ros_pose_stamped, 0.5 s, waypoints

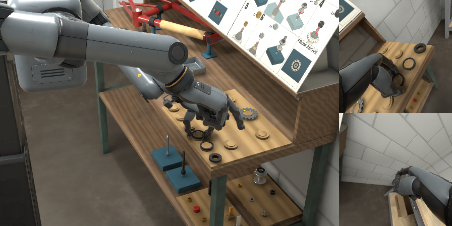R 378 -388 363, 9 -3 -100, 94 -34 9, 0, tips 35 77 95, 30 110 121, 6 40 65, -13 38 60. L 480 50 28, -1 0 -100, -97 26 1, 38, tips 16 -15 124, 26 -70 125, 6 -69 125, -13 -41 60. Base. Camera 53 -1368 1094, 19 81 -56, 97 -22 0
right_pose: {position: {x: 0.3776, y: -0.3885, z: 0.3632}, orientation: {x: 0.817, y: 0.574, z: 0.027, w: 0.036}}
right_gripper: {position: 0.0000}
right_thumb: {thumb_x: 0.0347, thumb_y: 0.0767, thumb_z: 0.0945}
right_index: {index_x: 0.0295, index_y: 0.1101, index_z: 0.1206}
right_middle: {middle_x: 0.0056, middle_y: 0.0399, middle_z: 0.0646}
right_ring: {ring_x: -0.0130, ring_y: 0.0376, ring_z: 0.0596}
left_pose: {position: {x: 0.4800, y: 0.0501, z: 0.0282}, orientation: {x: 0.609, y: -0.793, z: -0.001, w: 0.003}}
left_gripper: {position: 0.0376}
left_thumb: {thumb_x: 0.0164, thumb_y: -0.0152, thumb_z: 0.1240}
left_index: {index_x: 0.0256, index_y: -0.0699, index_z: 0.1250}
left_middle: {middle_x: 0.0056, middle_y: -0.0688, middle_z: 0.1247}
left_ring: {ring_x: -0.0133, ring_y: -0.0414, ring_z: 0.0602}
base: {forward: 0.0000, left: 0.0000, turn_left: 0.000}

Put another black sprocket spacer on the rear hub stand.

right_pose: {position: {x: 0.3777, y: -0.3883, z: 0.3632}, orientation: {x: 0.817, y: 0.574, z: 0.027, w: 0.036}}
right_thumb: {thumb_x: 0.0348, thumb_y: 0.0767, thumb_z: 0.0945}
right_index: {index_x: 0.0294, index_y: 0.1095, index_z: 0.1203}
right_middle: {middle_x: 0.0056, middle_y: 0.0399, middle_z: 0.0645}
right_ring: {ring_x: -0.0128, ring_y: 0.0376, ring_z: 0.0595}
left_pose: {position: {x: 0.4795, y: 0.0680, z: 0.0688}, orientation: {x: 0.609, y: -0.793, z: -0.001, w: 0.003}}
left_gripper: {position: 0.0224}
left_thumb: {thumb_x: 0.0168, thumb_y: -0.0220, thumb_z: 0.1235}
left_index: {index_x: 0.0258, index_y: -0.0666, index_z: 0.1239}
left_middle: {middle_x: 0.0056, middle_y: -0.0651, middle_z: 0.1239}
left_ring: {ring_x: -0.0132, ring_y: -0.0414, ring_z: 0.0601}
